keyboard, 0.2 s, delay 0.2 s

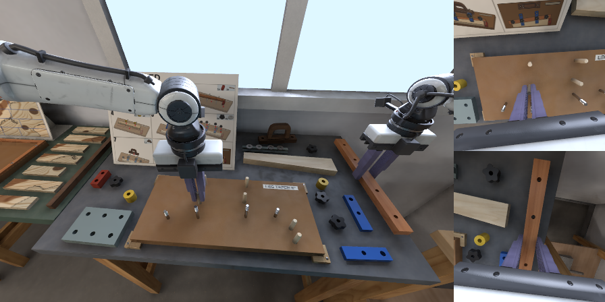R 416 402 335, 0 100 0, 100 0 -4, 31. L -73 381 249, 0 100 0, 100 0 1, 9. Base. Camera 441, 0 67 74, 100 0 0

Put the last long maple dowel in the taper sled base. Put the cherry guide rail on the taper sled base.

R> a5 r8 s1 e1 x31 L> x9
